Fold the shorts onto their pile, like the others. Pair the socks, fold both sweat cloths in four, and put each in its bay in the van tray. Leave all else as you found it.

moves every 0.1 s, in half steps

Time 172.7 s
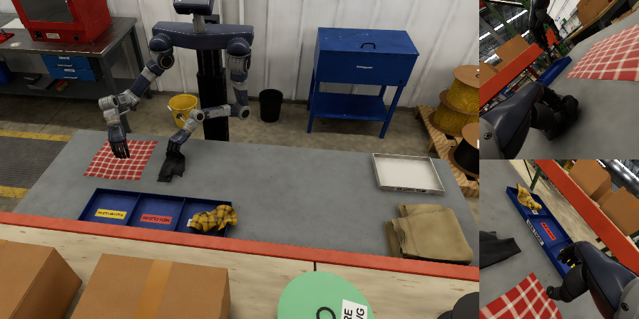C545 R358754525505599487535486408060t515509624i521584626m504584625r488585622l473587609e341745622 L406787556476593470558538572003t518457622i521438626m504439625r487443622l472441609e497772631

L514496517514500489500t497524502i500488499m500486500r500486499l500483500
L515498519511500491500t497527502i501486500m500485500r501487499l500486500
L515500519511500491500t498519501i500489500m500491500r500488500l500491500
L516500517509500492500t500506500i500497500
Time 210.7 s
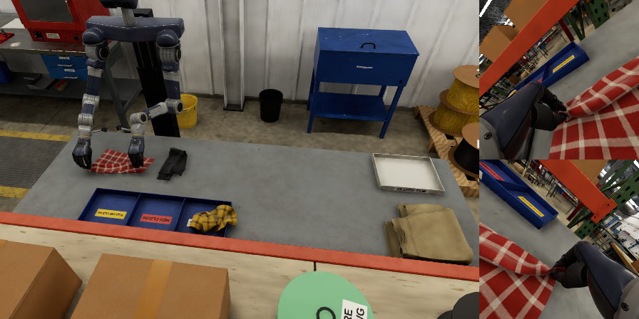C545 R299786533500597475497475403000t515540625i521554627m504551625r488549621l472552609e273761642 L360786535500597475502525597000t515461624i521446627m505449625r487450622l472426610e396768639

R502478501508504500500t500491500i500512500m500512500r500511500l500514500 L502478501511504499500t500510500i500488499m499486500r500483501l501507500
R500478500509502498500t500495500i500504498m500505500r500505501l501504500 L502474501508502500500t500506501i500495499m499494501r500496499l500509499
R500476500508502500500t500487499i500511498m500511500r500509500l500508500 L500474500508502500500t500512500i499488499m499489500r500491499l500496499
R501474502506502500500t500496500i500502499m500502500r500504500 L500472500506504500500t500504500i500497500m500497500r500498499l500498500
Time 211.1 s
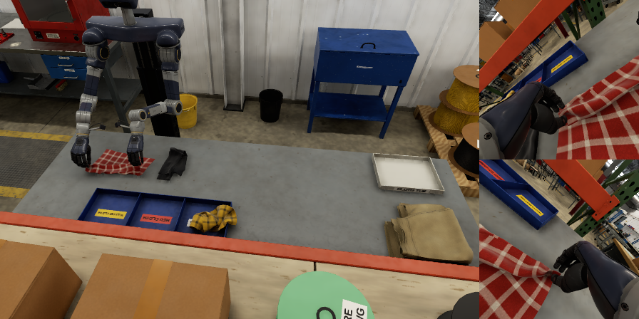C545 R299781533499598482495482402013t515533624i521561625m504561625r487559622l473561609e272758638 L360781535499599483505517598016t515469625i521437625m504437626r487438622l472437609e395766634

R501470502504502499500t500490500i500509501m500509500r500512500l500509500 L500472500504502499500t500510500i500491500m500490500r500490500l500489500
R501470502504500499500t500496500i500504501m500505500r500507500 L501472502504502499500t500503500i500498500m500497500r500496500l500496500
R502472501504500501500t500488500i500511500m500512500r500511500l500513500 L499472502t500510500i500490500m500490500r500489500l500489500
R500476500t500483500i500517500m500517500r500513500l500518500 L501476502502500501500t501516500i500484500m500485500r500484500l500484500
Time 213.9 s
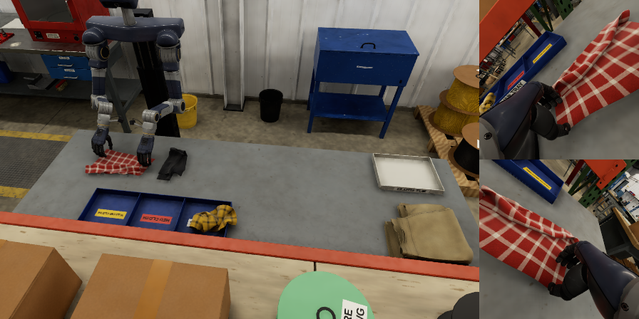C545 R312790564500600500471500404045t515517624i521577626m504577625r487578622l473579610e281767652 L370790547500600500528500596045t515483625i521424625m504423625r487422621l472421609e399769640

R499504498 L499504498
R498508493 L498508493
R499510496 L499510496
R500510500 L500510500
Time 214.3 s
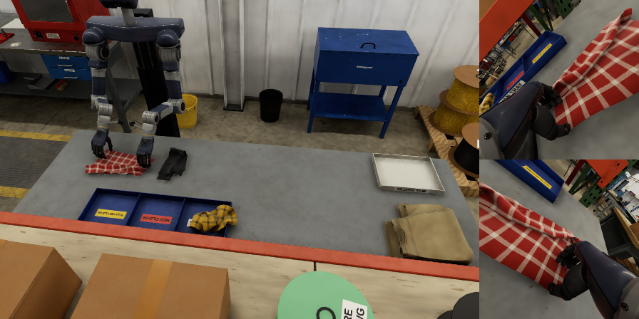C545 R312791563500600500471500404045t515517624i521577626m504577625r487578622l473579610e280767651 L369791546500600499528501596046t515484625i521424625m504423625r487422621l472421609e399768640

R501508502 L501510504
R501510502
hold
Rt500503501i500497500m500498501r500497500l500498500 Lt500499500r500503500l500503500
R499508502t501509499i500495499m500498500r500494500l500494500 Lt501491499i500504500m500502500r500506500l500506500
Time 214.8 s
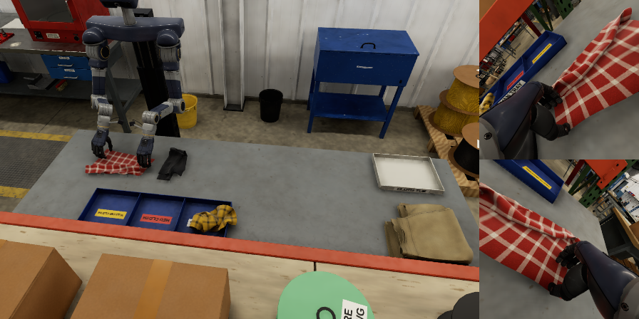C545 R312791563500600499471499404045t515516624i521577625m504576625r487578622l473579610e281767651 L369791546500600499528501596045t515483624i521423625m504423625r487423621l472421609e399768640

Rt501519497i500490498m500495499r500494500 Lt501483497i500508499m500504499
Rt502524494i500488497m500494498r500495500l500495500 Lt502477495i500511498m500506499r500504500
Ri500490498m500494499r500496500l500496500 Lt502480495i500512498m500507499r500504500l500503500
R501504504t501508498m500495500r500495500l500495500 Lt501489497m500506499r500505500l500504500
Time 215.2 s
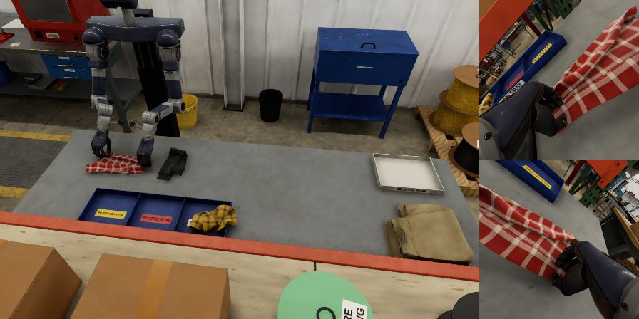C545 R312792563500600500471500404013t517539620i521564623m504569623r487570622l473572610e281767651 L369792545500600499528501596015t517462620i521434624m504429624r487429621l472427609e399769640

Rt498483505i500508503m500503503r500502500l500502500 Lt499500501i500504500m500504500r500505500l500505500
R501506504i500512503m500505503 L501506504t499506503i500500501m500502501r500505500l500505500
R499500502500500500500i500513503m500507503 L499498502500500500500r500504500l501505500
Rt500490502i500509502 Li500500501m500501501r500504500
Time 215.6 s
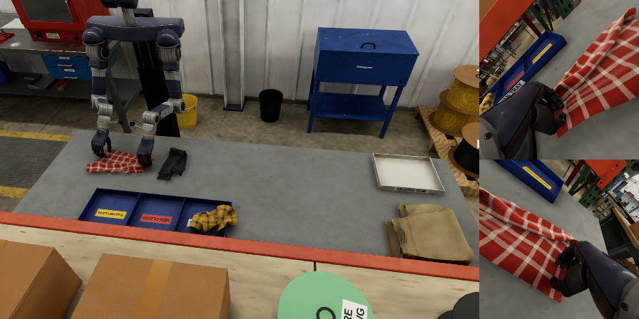C545 R312791563500600499471499404029t515527624i521572626m504570625r487572622l473574610e281767652 L369792546500600499528501596013t516463622i521437624m504434624r487436621l472433609e399769640

Rt500491501i500506501m500505502 Lt500500501i500501500m500502500r500503500l500503500
Rm500504501 Lt500499500i500502500m500502500l500502500
Rt500492500i501504500 Lt500498500m500502500r500502500l500502500
Lt499500500i500501500r500502500l500502500
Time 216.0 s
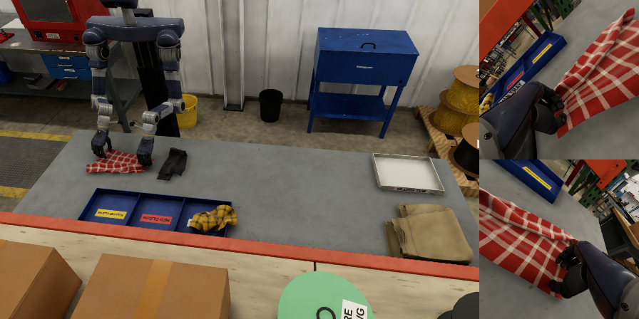C545 R312791563500600499471499404037t515522624i521575626m504572626r487572622l473574610e281767652 L369792546500600499528501596011t516463622i521439624m504436624r487439621l472437609e399769640

Ri501502500 Lt499502501i500500501l500502500
Ri500501500 Lt499503501i500499501m500500501r500502500
R501504502500500500500t500497501 L502502501t500503501r500501500
R501506502498500501500i500500499 L502506501t500503501i500498500r500499500l500499500
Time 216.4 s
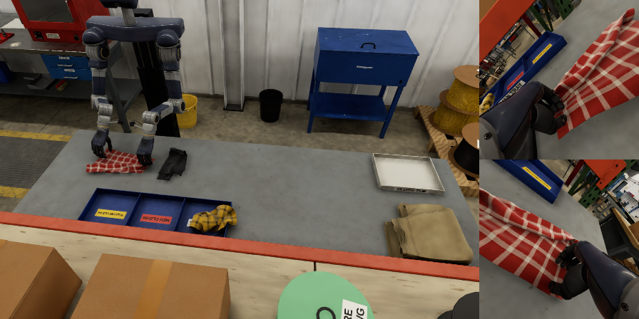C545 R312791563500600498471498404040t515519624i521575626m504573626r487572622l473574610e281767652 L369792546499600499528501596012t515466623i521439625m504437625r487441621l472439609e399769640

R501508502496500501500t500498501 Lt500503501r500496500l500497500
Rt500499501i500497500m500501500 L501508502t500504501r500496500l500496500
Rm500498499 Li500498501r500497500
R499510502t501500500m500497499 L499510502t499505501
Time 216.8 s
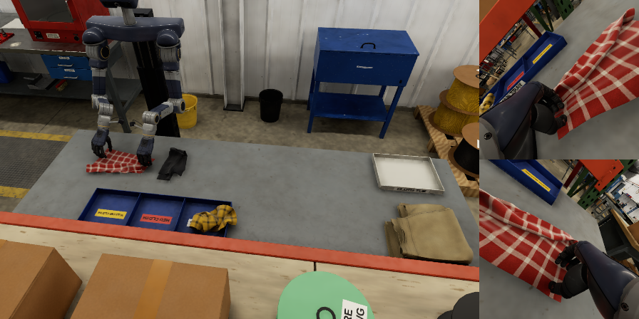C545 R312791563500600497471497404039t515520625i521572626m504574626r487572622l473574610e281767652 L369792546499600498528502596014t515466623i521438625m504437625r487437621l472435609e399769640

Lt499506501
R499508502t501501500 Lm500499501
Lt500506502i501497501
R499508502499500502500
Rt500502500 Lt500506502
Rt500502500 L501510504i500498501
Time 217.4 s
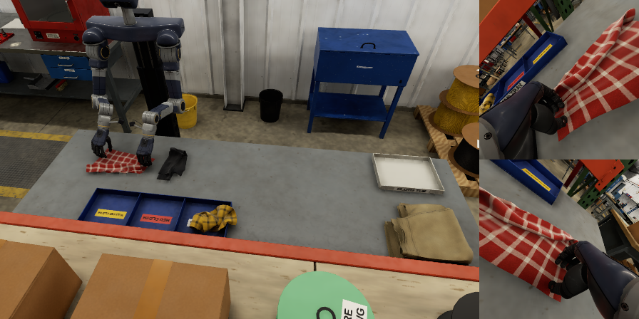C545 R312791563499600497471497404037t515520625i521572626m504572625r487572622l473574610e281767652 L369791545499600499528502596017t515469624i522436626m504437625r487437622l472435609e399768640

Rt500502500
L501510502t500506501i500498500
Rt500503500
R499506502
hold
Li499500500
Rt500502500
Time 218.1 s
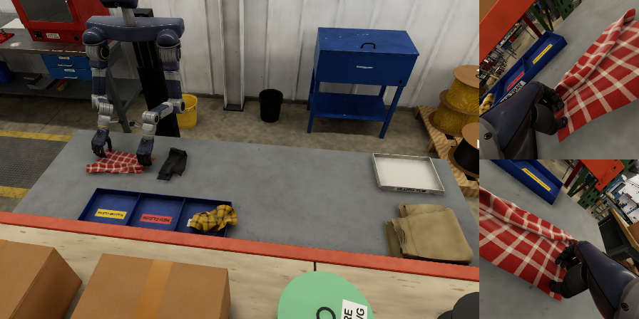C545 R312791563499600497471497404035t515522625i521572626m504572625r487572622l473574610e281767652 L369791545500600499528501596019t515470625i521435626m504437625r487437622l472435609e399768639

Li499501500
L501508504i500501500
Li500501500
L501510504
Li500501500
hold
Lt501504500
Li501501499m500500499
hold
Rt501501499
Lt501501500r500504500l500504500
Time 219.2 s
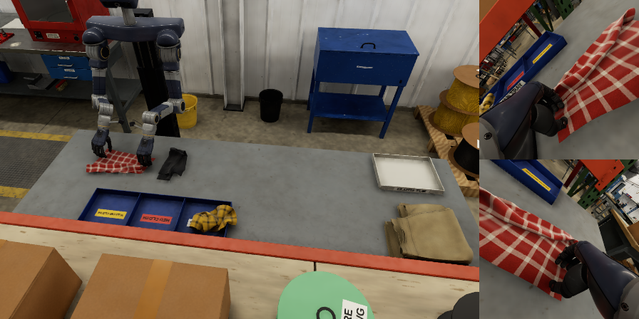C545 R312791563499600497471497404035t515522624i521572626m504572625r487572622l473574610e281768653 L369792545500600499528501596018t515470624i521438625m504437625r487437622l472435609e399768640

L501510502t501494499i499503500m500501500r500505500l500505500
Lt501487497i499506499m500503500
Lt502482495i499508498m500504499
R500506500t500500501 Lt501488496r500501500l500501500
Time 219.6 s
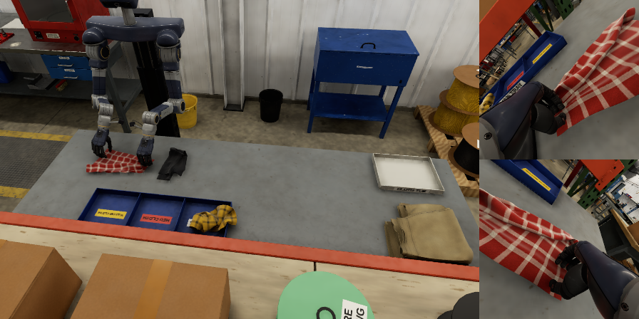C545 R312791563499600497471497404034t515523623i521572626m504572625r487572622l473574610e281768653 L369792545500600499528501596003t516459621i521443624m504440624r487441622l472439609e399769640

R500508500 Lt500497499i500502499r500502500l500502500
L501508504t500502501i500500501m500500501
Lt499504502i500499501m500499501
R499508502 L501510502t499505502i500498501r500501500l500501500
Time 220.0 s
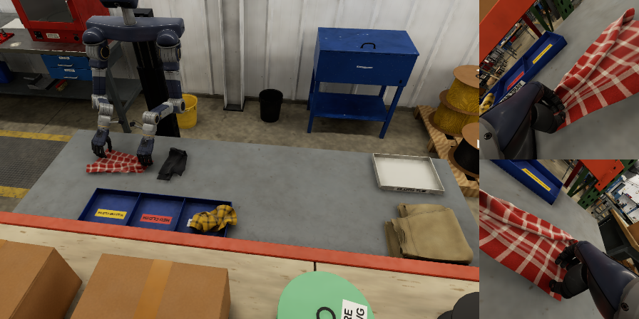C545 R312791563499600497471497404035t515522624i521572626m504572625r487572622l473574610e281767652 L369792545499600498528502596003t516460622i520444624m504441624r487443622l472441609e399769640

Lt499504502m500500501r500502500l500502500
Rt500499501 Lt500504501
Lt500505501m500499501
hold
hold
L501510504i501498501
hold
R499508502
Rt501498500 Lt499504501i500498501
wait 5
Rt500504500i500494500m500495500r500494500l500496500 Lt500503501m500499501
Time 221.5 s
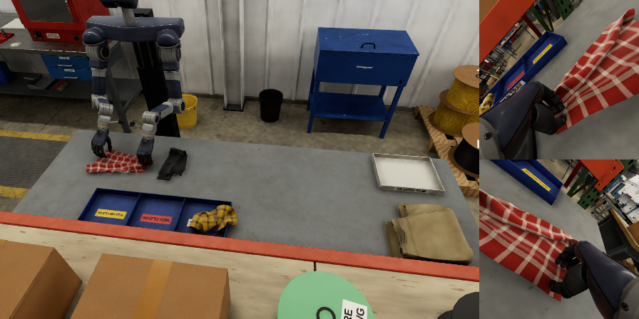C545 R312791563499600497471497404035t515522624i521572626m504572625r487572622l473574610e281767652 L369792545499600498528502596007t515464623i521443624m504441624r487445621l472443609e399769640

Rt500505500 Li500497501m500498501r500498500l500498500
Ri500495500m500495500l500496500 Li500496501r500495500l500494500
Rt500501500m500499500r500497500l500495500 Lt500504501i500495501m500497501r500493500l500493500
Rt500508498i500495498m500498499r500494500l500493500 Lt500504502
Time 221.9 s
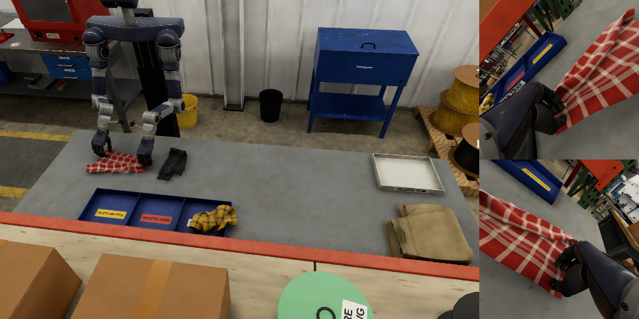C545 R312791563499600497471497404026t515525624i521566626m504567625r487566622l473569610e281767652 L369792545499600498528502596008t515465623i521442624m504440624r487441621l472438609e399769640

Rt500501500i500498500m500499500r500499500l500498500 L499510502t500505502i500495501m500497501
Rt501507499i500496499m500498500r500496500l500496500 Lt500503501i500497501m500498501r500503500l501503500
Rt500501501i500500501m500497501r500501500l500501500 L501510504t500496499i500502500m500501500r500506500l501506500
Rt501508498i500496499m500498499r500497500l500496500 Lt501490497i500506498m500503499
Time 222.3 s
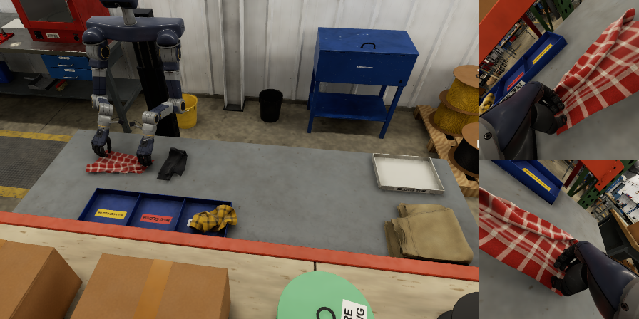C545 R312791563499600497471497404017t515531623i521562625m504565625r487562622l473564610e281768653 L369792545499600498528502596011t515465623i521439625m504439625r487441622l473439609e399769640

R499506502t502517495i499491497m500495498r500497500 Lt501488496i500507498m500504499l500503500
R499508502t503524491i499486495m500493497r500495500l500495500 Lt502487495i500507498m500504499
Rt502519492 Lt502488495i500507498m500503499
R501504502t501513494i500491497m500496499 L501508504r500501500l500501500
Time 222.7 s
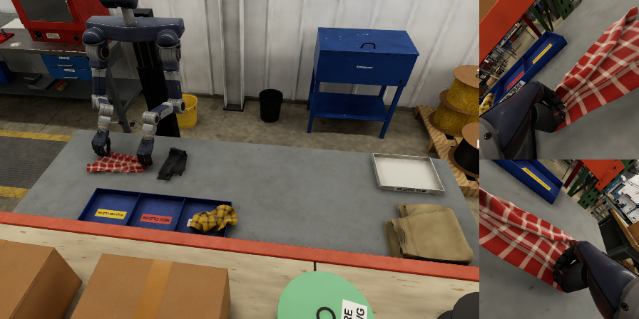C545 R312792563499600497471497404000t517543620i521557623m504558623r487558622l473560610e281768653 L369792545499600498528502596000t516458622i521444624m504443624r487444621l472442609e399769640

R501506502t501511496i500492498m500498500r500498500l500498500 Lt501489496
Rt500508497i500493498 Lt501491497i499505499m500502500r500501500l500501500
R499508502t500505499i499494499m500499501r500497500l500497500 L501510502t501492497i499504499r500501500l500501500
R499510502 Lt501489495i499506498m500504499l500501500
Lt501488496i500506498r500502500l500501500
Rt501512495i500491497m500497499r500498500l500498500 Lt502483493i500509497m500505499r500501500
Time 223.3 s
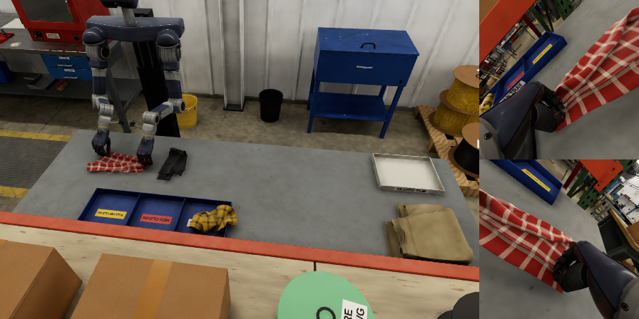C545 R312792562499600496471496404000t516543621i520556624m504556624r487554622l473556610e281768653 L369792545499600498528502596000t516458622i521445624m504443624r487446622l472444609e399769640

Rt502516493i500488496m500496499 Lt503478490i500512496m501506498
Rt503522489i499485494m500494498 Lt504472485i499516493m501508497r500501500l500501500
R501510504t504530483i499480491m501492497 Lt505467481i498519492m501510496
Rt504531482i499480491r500499500l500499500 Lt505467480i498519491r500502500l500501500
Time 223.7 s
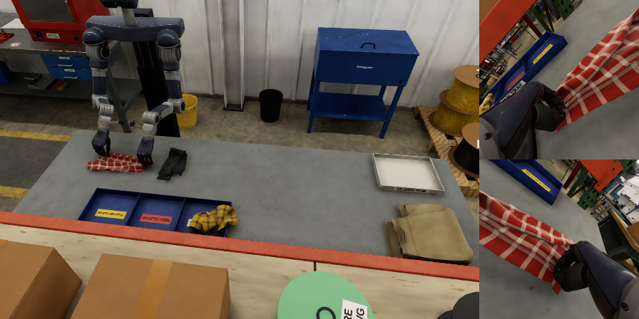C545 R312792563499600496471496404000t515544621i519556624m504553623r487553622l473555610e281768653 L369792545499600498528502596000t517457622i524445624m505444624r487447622l472445609e399769640

Ri500479491m501493497 Lt504466480i497520491m500511495l500502500
Rt505531481i501478490r500498500l500498500 Lm500511495r500502500
Rt505531481i499477490m500492496 Li497521490
L501512504t505466479i499522490m501512495r500502500l500501500
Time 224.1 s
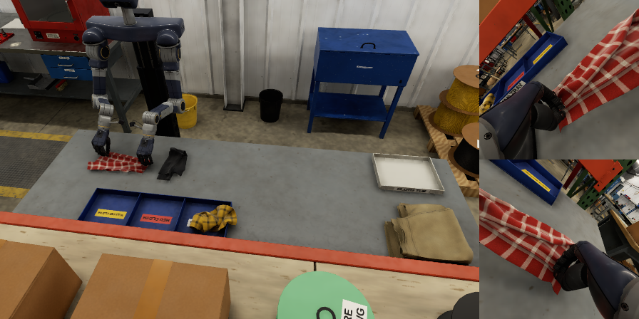C545 R312792563499600496471496404000t516544621i521555625m504553623r487551622l472553610e281768653 L369792545499600498528502596000t517457622i522445625m504444624r487449622l472447609e399769640

Rt505532481m500492496r500499500 Lt505465479
Rm501492496l500499500 Ll500501500
Ri498478489r500499500
Rm501491496l500498499 Li499523489m500512494
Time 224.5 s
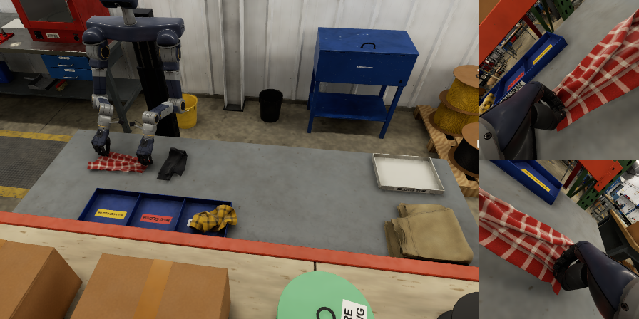C545 R312792563499600496471496404000t516545621i521555625m505553623r487550622l472552610e281768653 L369792545499600498528502596000t517457623i521444625m505445625r487450622l472448609e399769640

Ri498477489 Ll501501500
R499504502r500499500 L503506503
R498490499 L501492502
R497472495502498501500t505533480 L501474498r500501500
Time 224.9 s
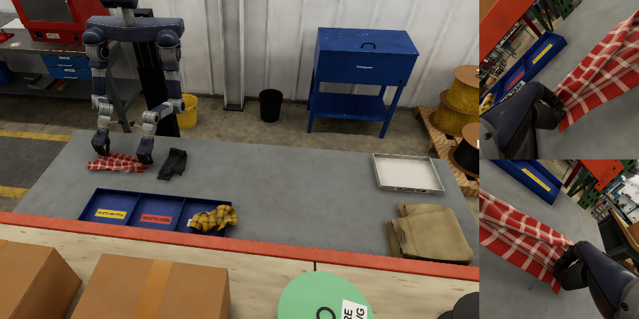C545 R312790562499600497471497404000t516545622i521554625m505552624r487549622l473551609e281768652 L369790545499600499528501596000t519456623i520443626m505447624r487450622l473449609e399769639

R499452489502496501500 L501450496498498499500i500525488
R500442487500496500500i498476489 L502438494496498499500
R499442483498496501500r500499500 L499440489496498501500
R498444479498496501500i498476488m500490495 L496444484495496503500
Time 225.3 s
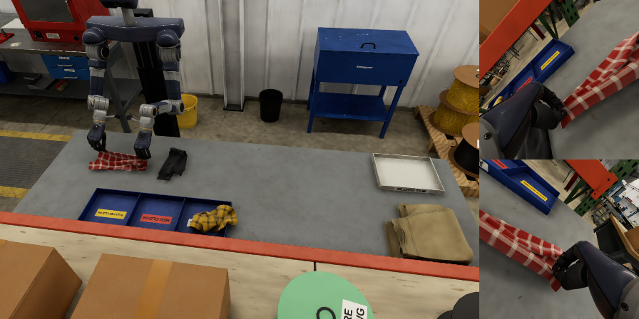C545 R311778558499600497474496404000t516545622i522554626m505553624r487549622l473551609e279764644 L369778543499600496527504596000t520455622i520443626m505448624r487451622l473449609e399766634

R497444476496496501500t505533480i497476488l500499500 L497446482494496500500t501466479
R495444474493496502500 L497446482492496500500
R494446471491496502500 L497446480491496502500
R496448472489496501500e487476467 L500448479491496504500
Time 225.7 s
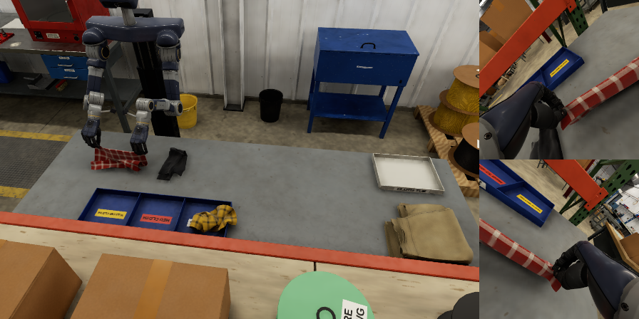C545 R310766551498600491477491403000t516545622i522554626m504553624r487548622l473550609e278759636 L368766538498600491524510597000t520455622i520443626m505448624r487451622l473449609e398763628

R496450470489496503500 L498448477491496504500
R494450469489496503500 L497448474491494502500
R495450467489496501500 L497448474491494502500
R495450465491496502500 L497450474491496504500
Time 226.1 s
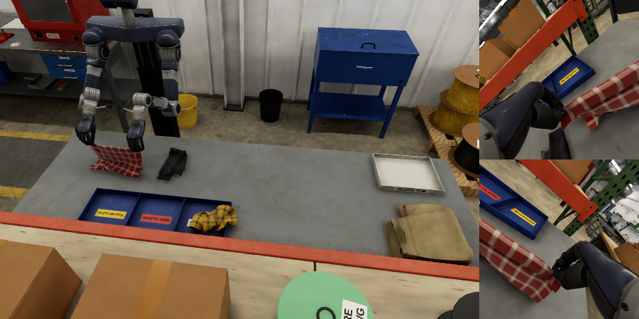C545 R309755543496599483480483403000t516545622i522554626m504553624r487548622l473550609e276754629 L368755531497599484519517597000t520455622i520443626m505448624r487451622l473449609e397759621

R497452466491496502500 L497452474489496501500
R495452465491496502500 L497452474489496501500
R495452465491496502500 L498454472491498502500
R495452465491498502500 L496454472491498502500
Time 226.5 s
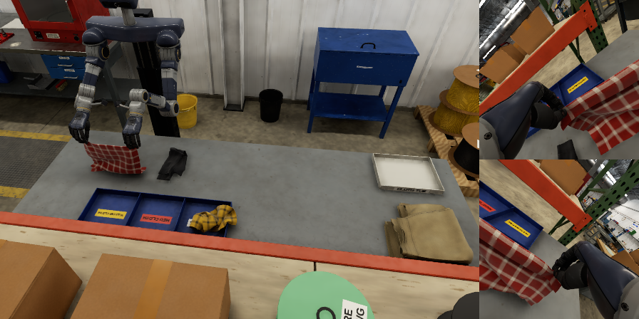C545 R309745536496597478483478404000t516545622i522554626m504553624r487548622l473550609e275747622 L367746525496597478517523596000t521455622i520443626m505448624r487451622l473449609e396754614

R494452465491498502500 L496452470491496502500
R494452465491496502500 L496452470491496502500
R494454463491496502500 L494454469491496502500
R495454461491498502500 L494456469491496502500
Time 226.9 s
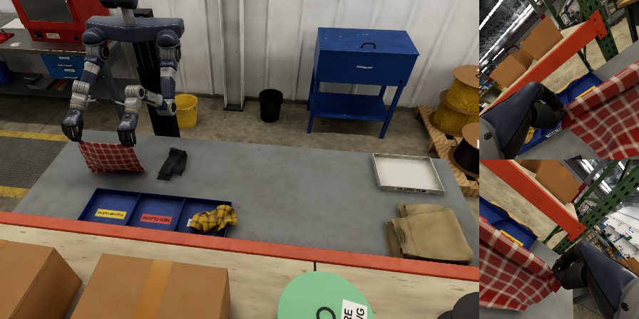C545 R307734526495596471486471405000t516545622i522554626m504553624r487548622l473550609e275741616 L366734517496596471514529595000t521455622i520443626m505448623r487451622l473449609e394748608

R495454461489498501500e497464476 L496456470491498502500
R496456463490496499500 L498458470491498502500
R494460469492498500500 L500462471494498500500
R495468474494498500500 L499468475494498500500
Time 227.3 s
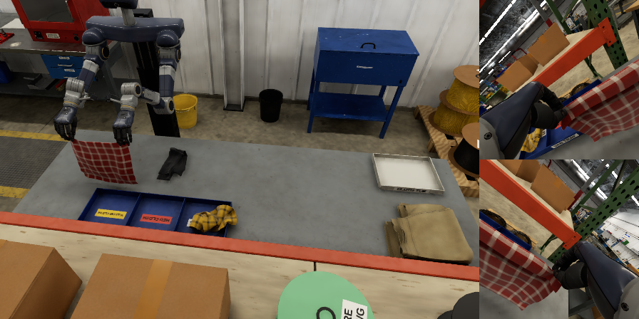C545 R306726518495594466488466407000t516546622i522554626m504553624r487548622l473550609e275733612 L365726510496594467512534593000t521455622i520443626m505448623r487451622l473449609e393742603

R497476480496498501500 L498476485494498500500
R499486489 L500486494
L501492498
R499498502498500499500
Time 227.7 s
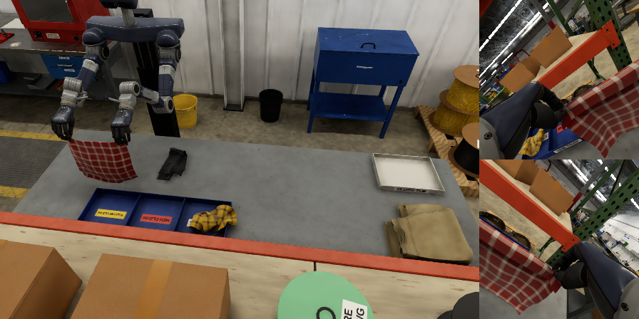C545 R306722514495593465489464407000t516546622i522554626m504553624r487548622l473550609e276730610 L365723507496593464512536593000t521455622i520443626m505448623r487451622l473449609e392739601

hold
hold
R501508511 L501508511
R502518521 L500520521
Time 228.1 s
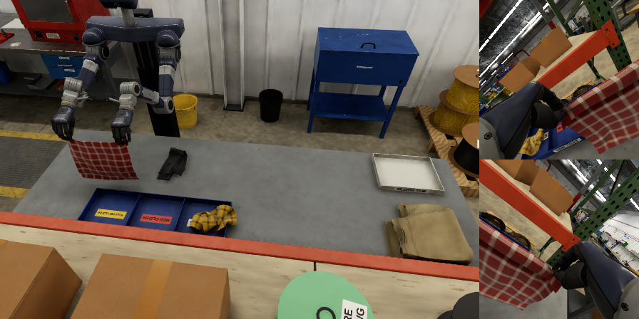C545 R306724516496593464489464407000t516546622i522554626m504553624r487548622l473550609e275731611 L365724509496593464512536593000t521455622i520443626m505448623r487451622l473449609e392740602

R502528530 L501528532502500501500
R502536536502500501500 L503532538
R501538538 L503536540502500501500
R503538540502500501500 L503538538
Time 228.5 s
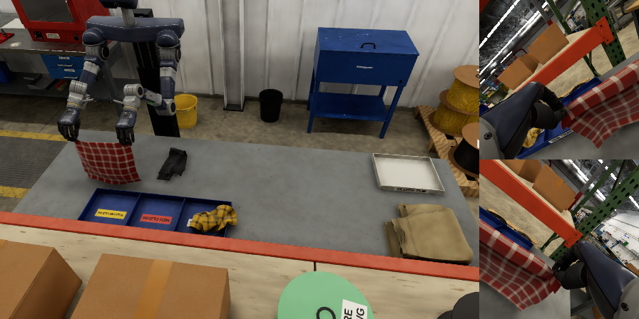C545 R306731522495593465489464407000t516546622i522554626m504553624r487548622l473550609e274739616 L365731515496594465512535593000t521455622i520443626m505448623r487451622l473449609e393748608

R505538541502500499500 L503538538502500499500
R505538539502500499500 L503538540504500499500
R505538539504500499500 L505538541
R503538540 L505538539502500501500
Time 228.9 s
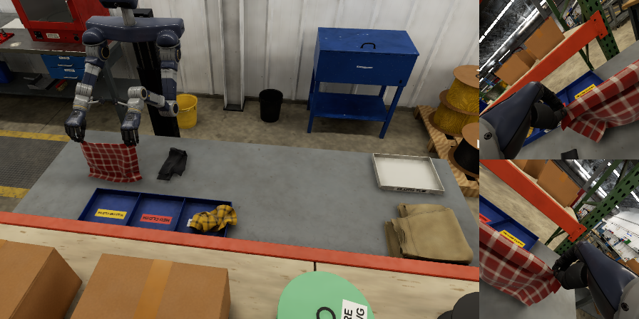C545 R307741532496594467488467406000t516546622i522554626m504553624r487548622l473550609e274747623 L366741525496594467511533594000t521455622i520443626m505448623r487451622l473449609e395755616

R505538541504500501500e495528532 L503538538504500499500
R507538540e495526530 L503536538
R505536539502500499500 L503536538502500499500
R505536539504500499500 L505538539504500499500
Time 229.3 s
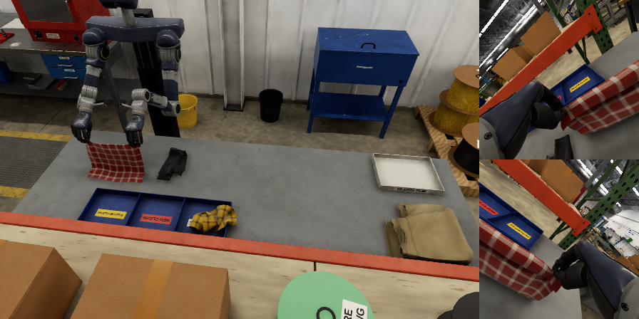C545 R308749541496595469488469406000t516546622i522554626m504553624r487548622l473550609e273754630 L367750533496595469512531594000t521455622i520443626m505448623r487451622l473449609e396762624

R505536539 L505538539
R505536539504500499500 L507536540504500499500
R505536541504500499500 L507534540
R503536540504500501500 L505534539504500499500
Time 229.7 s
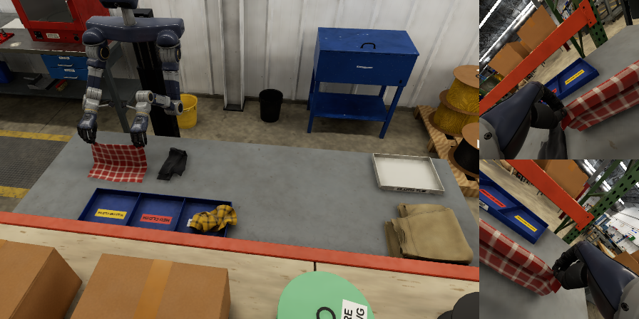C545 R309757548496596472488471405000t516546622i522554626m504553624r487548622l473550609e275760639 L368757541497596472512528595000t521455622i520443626m505448623r487451622l473449609e397767634

R503536538504500501500 L503534540
R505538539504500499500 L503536540504500499500
R503540540 L503536538
R503538540502500499500 L505536539502500501500
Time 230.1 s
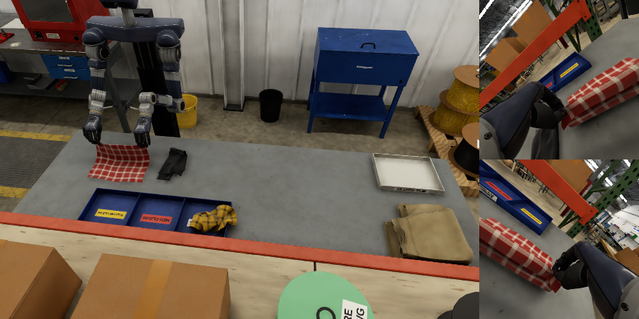C545 R310766557497596474488474404000t516546622i522554626m504553624r487548622l473550609e278766650 L369765549497597474512526596000t521455622i520443626m505448623r487451622l473449609e398770644

R505538541 L505536541504500499500
R505536541504500501500 L505534541
R505536541 L505536541502500501500
R503534540502500501500 L505536541502500501500
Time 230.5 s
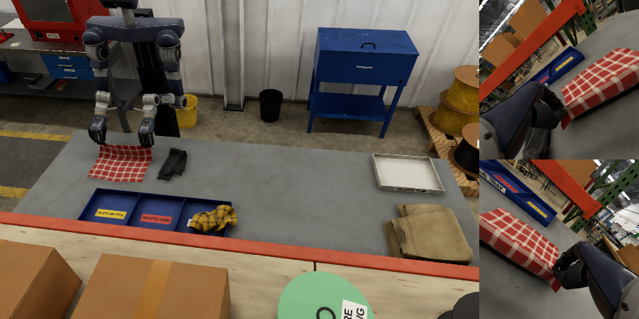C545 R311775567497597476488476404000t516546622i522554626m504553624r487548622l473550609e283770662 L370775560497597477512523597000t521455622i520443626m505448623r487451622l473449609e399772657

R502534542502500499500 L505536541504500499500
R504534543504500499500 L504536543
R506534543 L504532543502500499500
R507532542504500501500 L504532543504500499500
